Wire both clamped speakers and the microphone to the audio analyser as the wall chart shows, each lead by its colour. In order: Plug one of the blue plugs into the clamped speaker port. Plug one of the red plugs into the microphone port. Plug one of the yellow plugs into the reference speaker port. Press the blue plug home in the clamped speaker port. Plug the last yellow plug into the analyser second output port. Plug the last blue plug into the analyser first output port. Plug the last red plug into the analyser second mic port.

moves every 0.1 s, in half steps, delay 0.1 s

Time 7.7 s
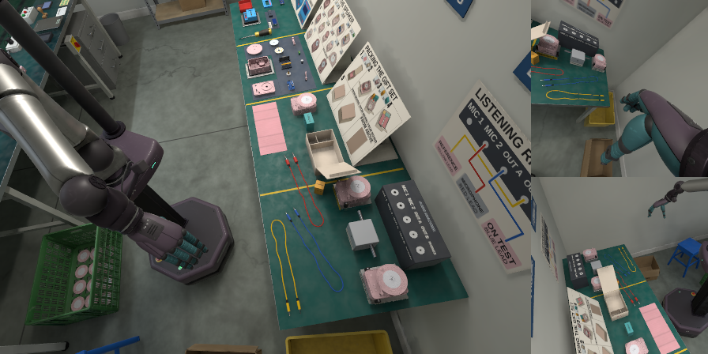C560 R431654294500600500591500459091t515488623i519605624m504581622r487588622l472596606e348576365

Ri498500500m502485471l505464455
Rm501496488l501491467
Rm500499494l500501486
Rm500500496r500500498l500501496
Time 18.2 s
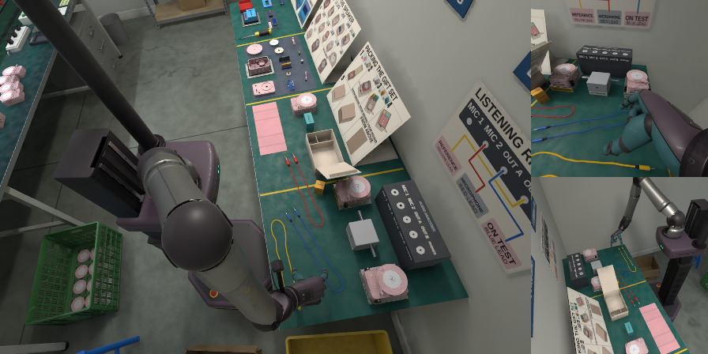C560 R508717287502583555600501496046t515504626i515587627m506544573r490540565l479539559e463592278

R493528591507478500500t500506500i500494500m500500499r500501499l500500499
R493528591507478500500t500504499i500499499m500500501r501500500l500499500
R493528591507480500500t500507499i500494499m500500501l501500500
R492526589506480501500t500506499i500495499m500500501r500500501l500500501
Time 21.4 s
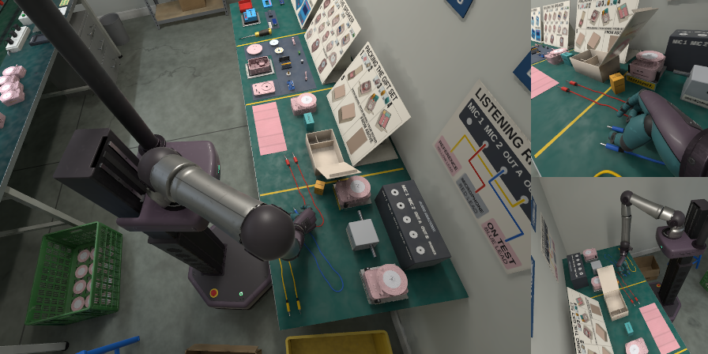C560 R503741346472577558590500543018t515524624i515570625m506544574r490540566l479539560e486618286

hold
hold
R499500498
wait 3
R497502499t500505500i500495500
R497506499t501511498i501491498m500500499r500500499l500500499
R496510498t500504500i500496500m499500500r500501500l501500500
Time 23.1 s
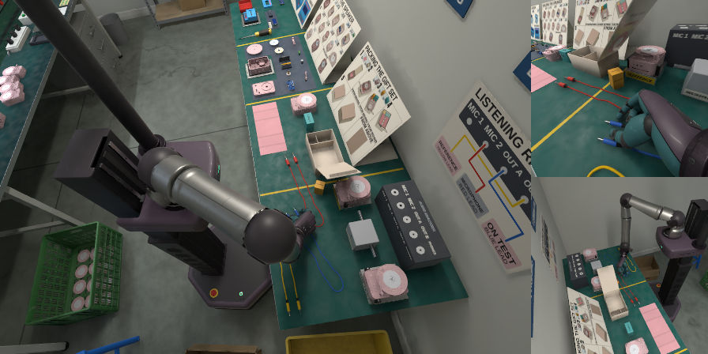C560 R503746345472577558590500543010t516529624i515564625m506544575r490540566l478539560e487622286

Rt499500500
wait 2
Rt499506500i500495500
Rt499505500
Rt499506500i500494500
Rt499506500i501494500
Rt499506500i501494500
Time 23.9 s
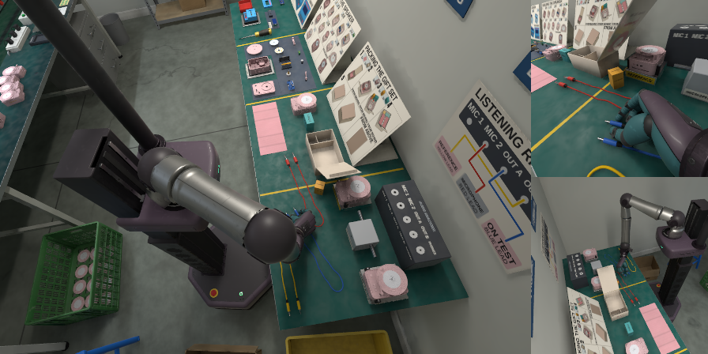C560 R503746345472577558590500544004t516532625i516560626m506544575r490540566l478539560e487622286

Rt499507499i501494500
Rt499507499i500500499
Rt499505498i501495498r500500499l501500499
Rt499511496i502488495m500500497r500500497l501500498
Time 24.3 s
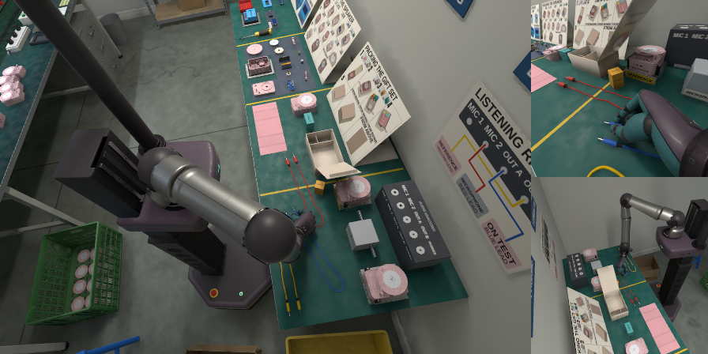C560 R503746345472577558590500543000t517537625i516555626m506544575r490540566l478539560e487622286

Rt500516494i503482493l501500497
Rt500517493i503482492m500500497r500500497
Rt500512496i502489496m500500497r500500497l501500497
R497500499t499506498i500496499m500500497r500500497
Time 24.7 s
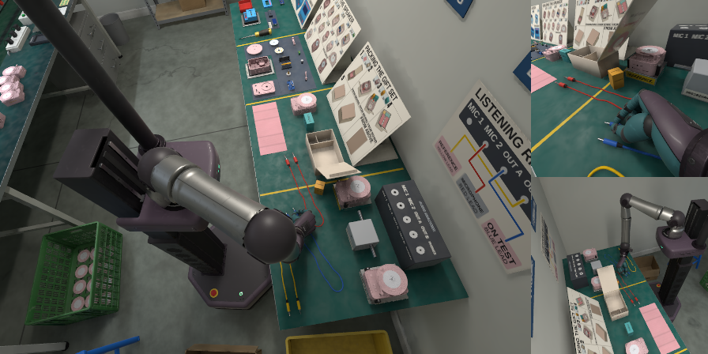C560 R503745345472576558590500543000t517540624i517550624m506544571r490540563l479539557e487622286

R497498499i500496499m500500497r500501498l500501498
R497494499
R497488499
R497482499
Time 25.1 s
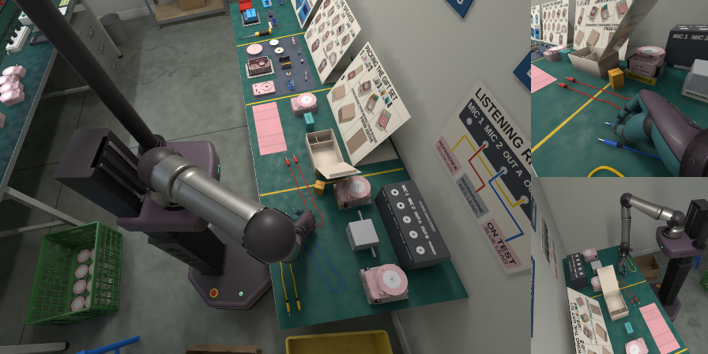C560 R503745345472576558590500543000t516540624i517550625m506544568r490541560l479540555e487622286

R497478502t500506498i501495498m500500501
R497478502t500507498i501494498m500501500
R498478501t500508497i501493497m500500499r500501499
R500484500t500509497i501492497l500501499
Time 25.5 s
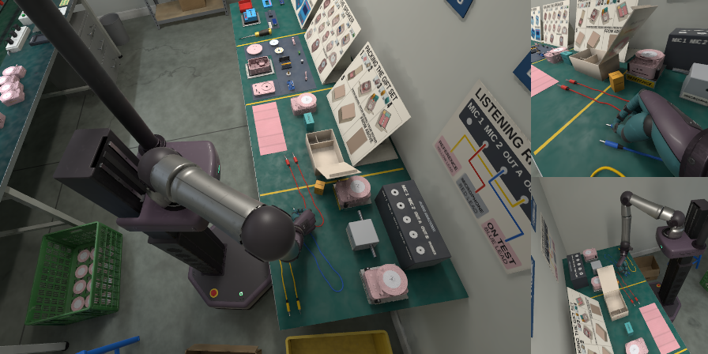C560 R502742345472577558590500543000t516542623i517550624m506544568r490541560l479540554e486618286

Rt501510496i502491496m500500498r499501498
R498496501t501511496i502490496l500501499
Rt501512495i502489495m500501498r500501498l500500499
Rt502513495i502488494l500500499
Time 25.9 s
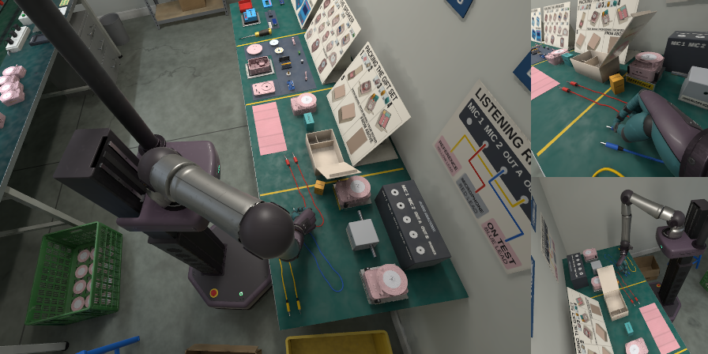C560 R503740345472577558590500543000t515543623i517549624m506544566r490542558l478541553e486616287

Rt502514495i502486494m500500498r500501498l500500498
Ri502487494m500500498
Ri500487494l500501499
Rt501510496i497489495
Rt502493502i494507502m500500501
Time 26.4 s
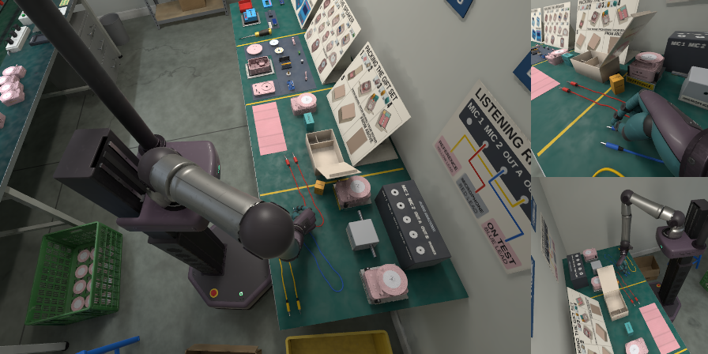C560 R503740345472577558590500543000t513548622i523545623m506545563r490543556l478541551e486616287

Rt502475506i495531506m500499505r500499502l501499501
Rt504454505i497549504m500500507r500498506l500500503
Rt505454501i498547499m500500506r500497506l500499503
Rt503467497i499526496m500501504r500499506l501498506
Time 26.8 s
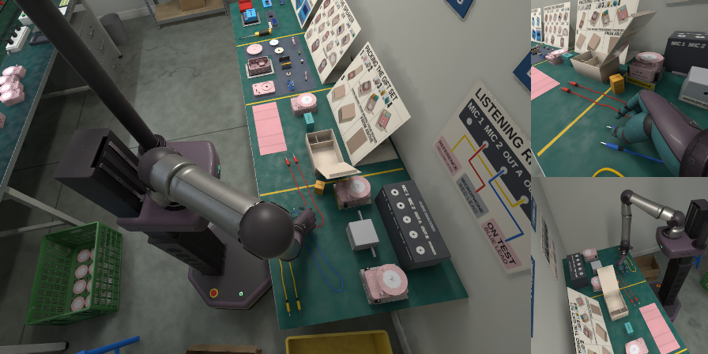C560 R503740345472577558590500543022t512523627i516576629m506544568r490542559l478541553e486616287

Rt502481496i500515496m500499504r500500505l501499504
Rr500500502
Rm500499502r500500501l500500502
Rm500500501
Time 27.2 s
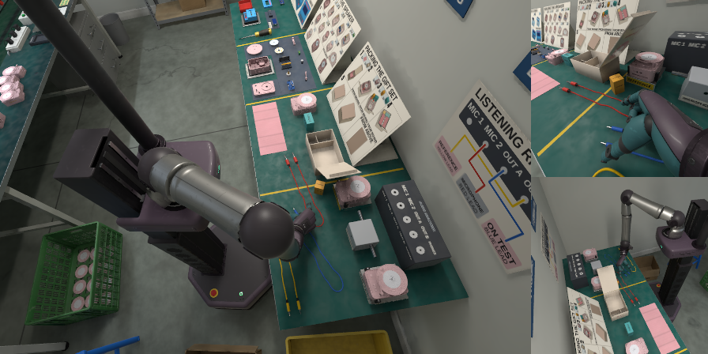C560 R503740345472577558590500543070t515489623i515604624m506543573r490540566l479540558e486616287

R497500499497500499500t500511501i500488501l500499501
R497500502493500497500
R498502504489500495500t500513500i500488498
R496506505486500493500t500510495i500489488
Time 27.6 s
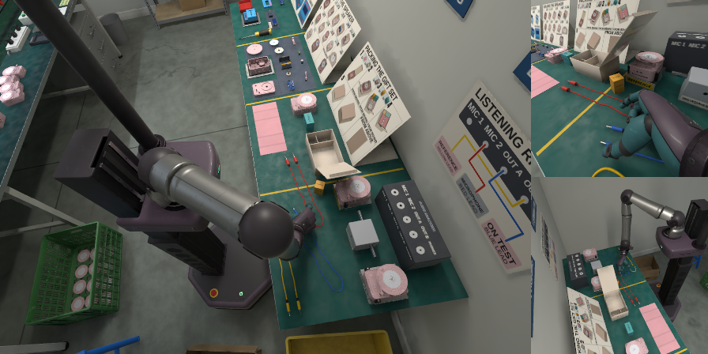C560 R502740345473578556590500544054t515499624i515592625m506543574r490540566l478539559e486616287

R496508505482500490500t500512489i501487483e491496489
R496508505481500489500t500511484i501490486
R496506505482500490500t501510487i501490494
R496504505486500493500t501512493i501490499
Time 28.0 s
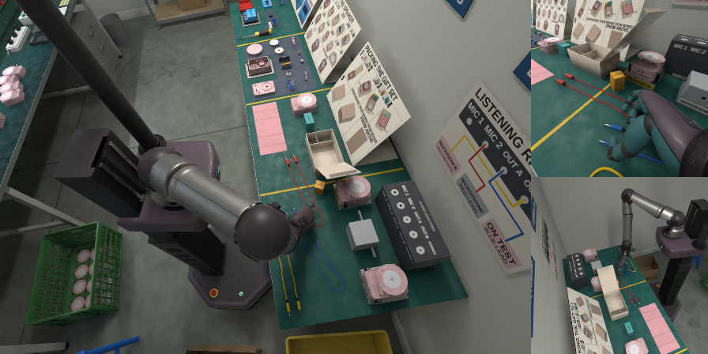C560 R502742345477585548590500543031t516514611i516576608m506543574r490540566l478539559e484615285

R495502503489500495500t501510498i501495500
R497500502493500497500t501509499i501495500
Rt499498499i500498499
Rt500497500i500497500
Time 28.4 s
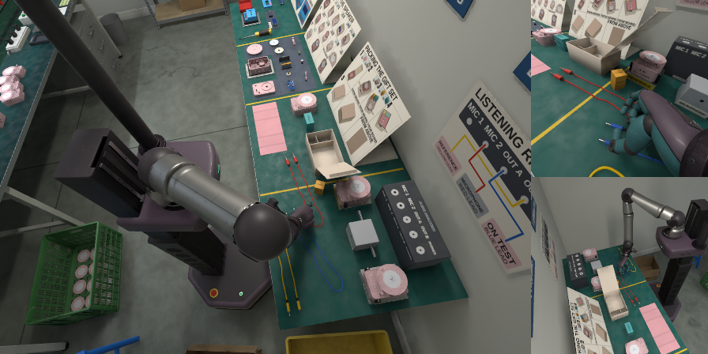C560 R502742346479588542590500543014t517526607i518568608m506543574r490540566l478539559e484614285

Rt500501500
hold
Rt501504500
Rt500502499i500496499m500500499r500500499
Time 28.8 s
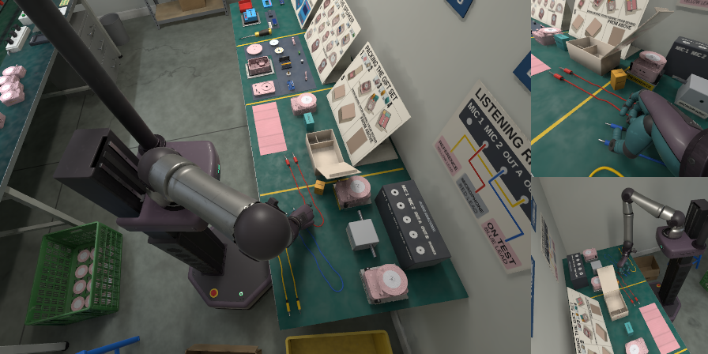C560 R502742346479588542590500543013t517526606i517566608m506543574r490540566l478539559e484614285

Rt500501500i500500499m500501500r500500501
Ri500501500m500500501r500500501
Rm500500501
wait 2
R497504499t500502499i500498499m500500499r500500499
R497508499t501505498i501495498m500500498r500500498l500500499
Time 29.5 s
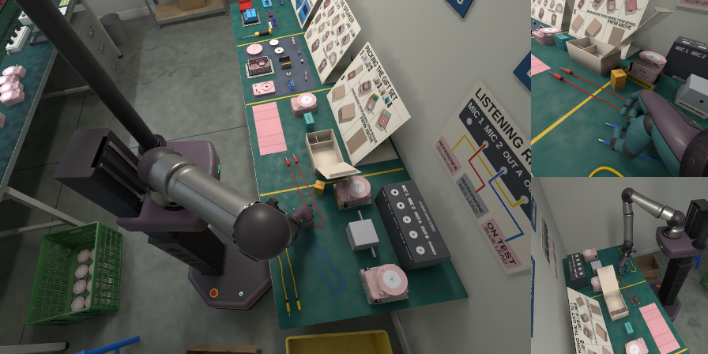C560 R502742346480588542590500543012t517528606i518566608m506544575r490540567l478539559e484614285

R497514502t500502500i500498500m500500499r500500499l501500500
R497518502t501504499i501496499m500500498r500500498l501500499
R498522504t500499501i500502501m500500501r500500501l500500501
R498522504
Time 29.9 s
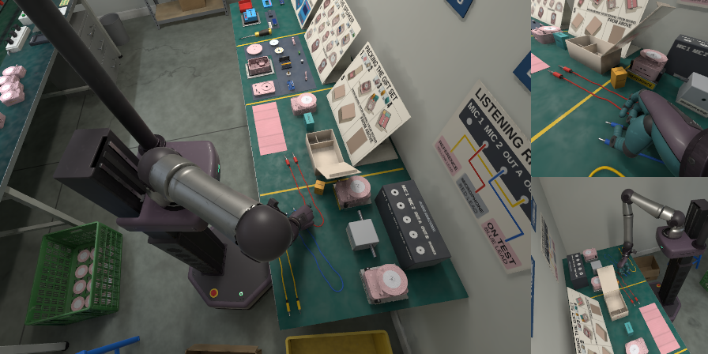C560 R502745346479588542590500543007t518531606i518562607m506544573r490540565l479539559e485616285

R498520504i499502501
R497518502
R498516501
R498512501
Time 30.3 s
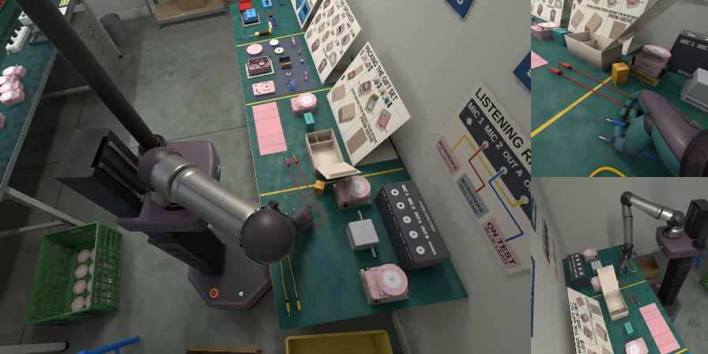C560 R502748346479588542590500543009t518530606i518564608m506543574r490540566l478539560e486620285

R497510499
hold
Rt498499501
hold
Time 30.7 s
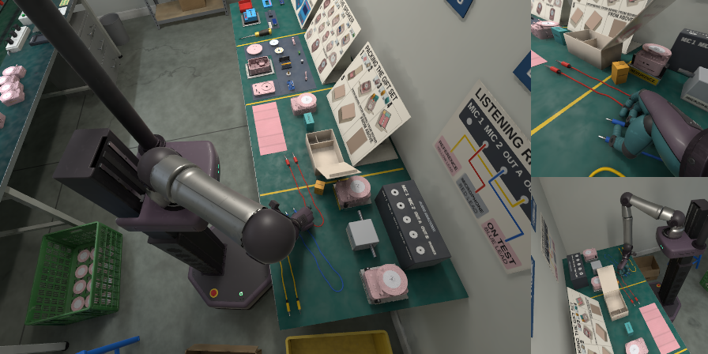C560 R502749346479588542590501543008t519531605i518564608m506543574r490540566l478539560e486621285

Rt497498502
hold
Rt497497502
R496508501t496497502
hold
Rt497503501i500495500
Rt499504500i501495500
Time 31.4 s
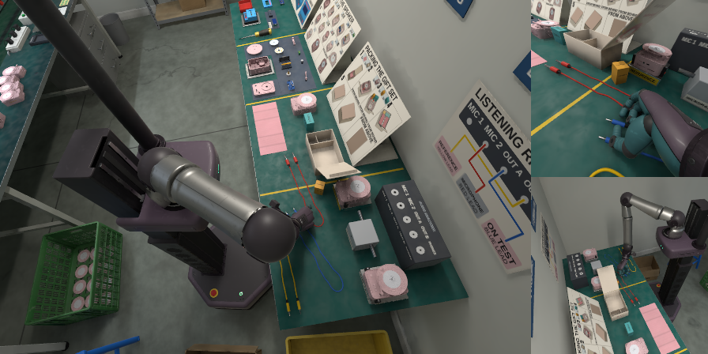C560 R502749346479588542590501543009t519530606i518564608m506543574r490540566l478539560e487621286

Rt499504500i501495500
Rt499503500i501495500
Ri500495500
Rt498502500i500495500
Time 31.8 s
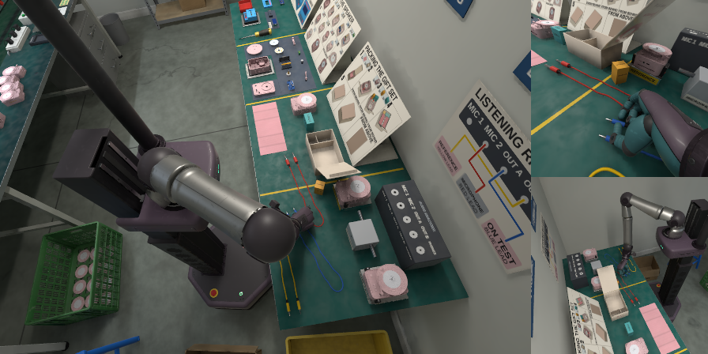C560 R502749346479588542590501543001t519535606i519558608m506543574r490540566l478539560e487621286

Rt498502501i500495500
Rt498499500i500498499
Rt499502498i501497497m500500497r500500497l501500498
hold
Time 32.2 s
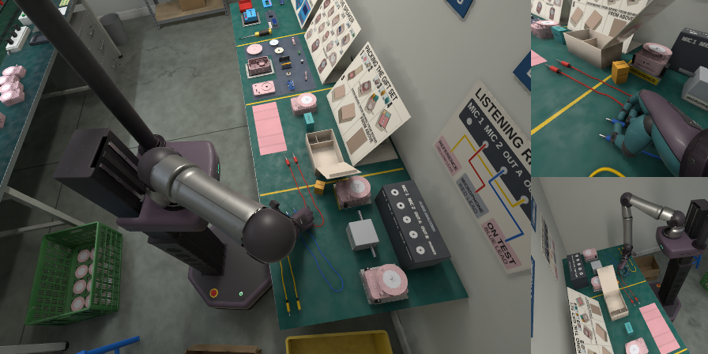C560 R502749346479588542590501543000t519535607i519554609m506543574r490540566l478539560e487621286

Rt499504499i501496498m500500497r500500497l501500497
Rm500500497r500500497
Rm500500497r500500497l500500498
Rm500500497r500500497l500500498
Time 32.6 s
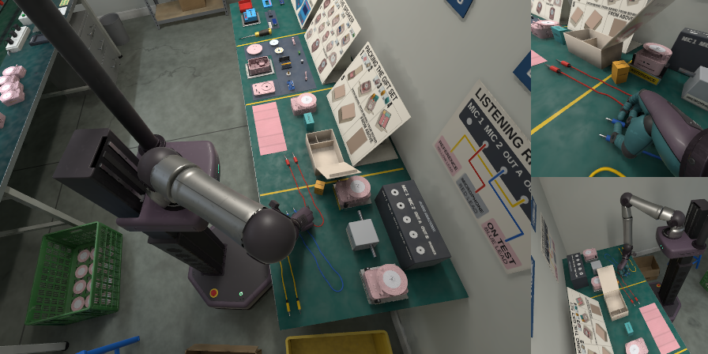C560 R502750346479588542590501543000t520535606i519554608m506544570r490540562l479539557e487621286

hold
Rt498504498m500500497r500501498l500501498
hold
hold
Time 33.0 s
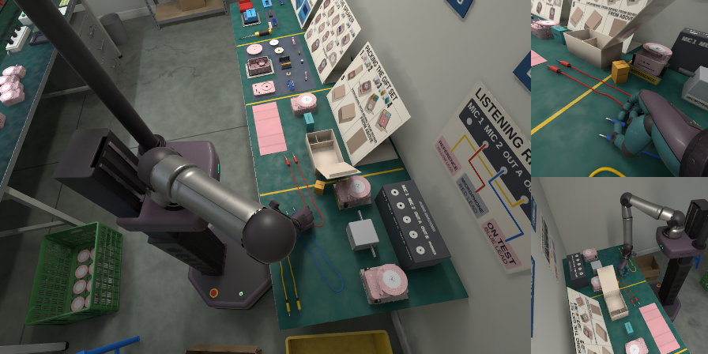C560 R502749346479588542590501543000t520535606i519554608m507544566r490541559l479540554e487621286

R496500501m500501499r499501499l500501499
R496494501
R496488501
R498482501r500501499e493488493
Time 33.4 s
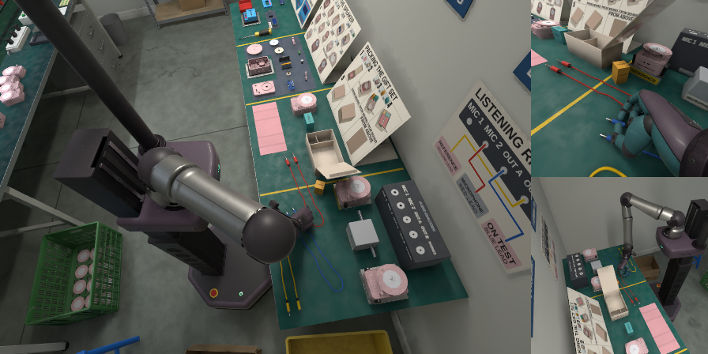C560 R502749346479588542590501543000t518535606i519554608m507545564r490542558l478541553e486621286

R498478501t500503499i500497499m500500501r500501500
R498476501m500500502r500500501l501499501
R497478499m500499503r500499502
R499478498l500499502
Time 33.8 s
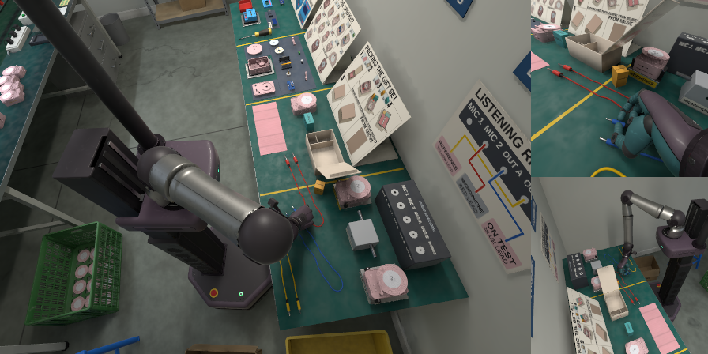C560 R502746346480588542590500543000t518535606i519554609m507544566r490542558l479541553e485618285

hold
R497492499
hold
R498498501
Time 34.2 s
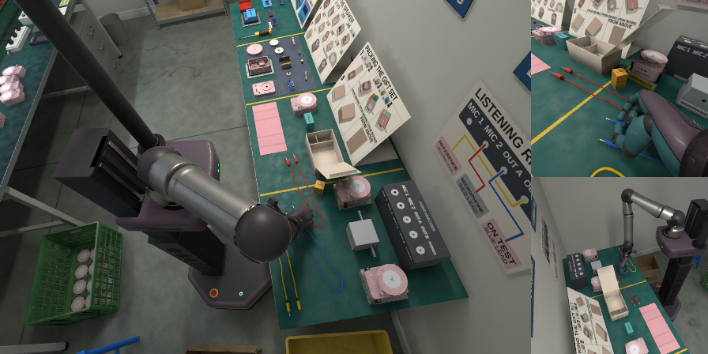C560 R502743346480588542590500543000t518535606i519554609m507543567r490541560l478540555e485615285

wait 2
R501496494500504500500
R503490486500508500500
R506484477500512500500
R508478468500516500500
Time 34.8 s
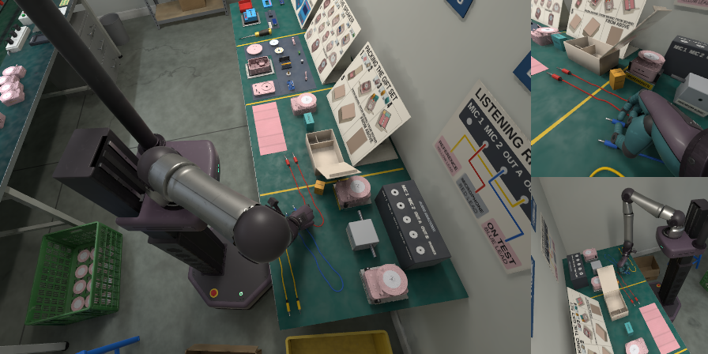C560 R502742345481588543591500541000t518535606i519554609m507543567r490541560l478540555e484615284

R514472460500522500500
R517468453500528500500
R518466447500532500500
R520466446502532499500
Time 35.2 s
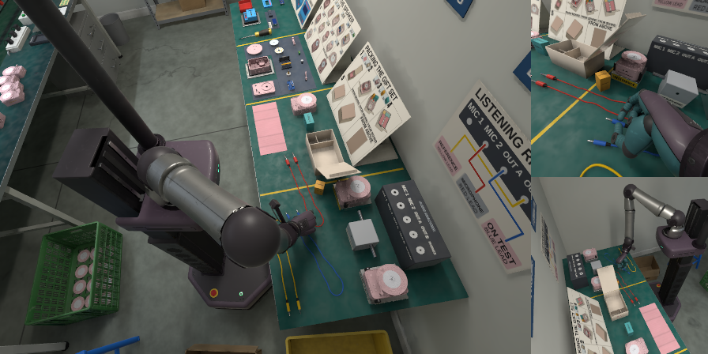C560 R505738338487588545596500528000t518535606i519554609m507543567r490541560l478540555e480610282

R518468447502532499500
R518472447500532500500
R516476449500532500500
R516480451500534500500
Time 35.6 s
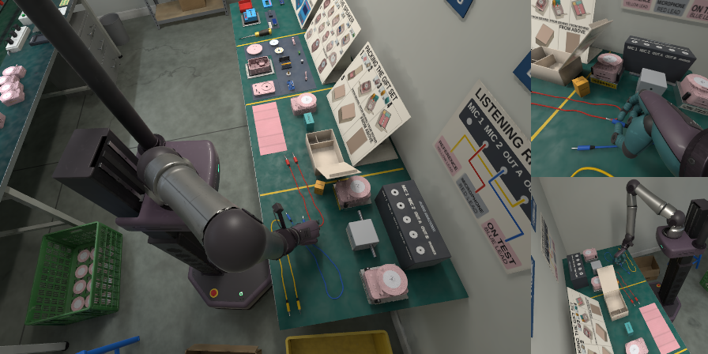C560 R509732328496588547600500509000t518535606i519554609m507543567r490541560l478540555e475604279

R515486454500534500500
R514492455500532500500
R514496455500532500500
R514498455500532500500
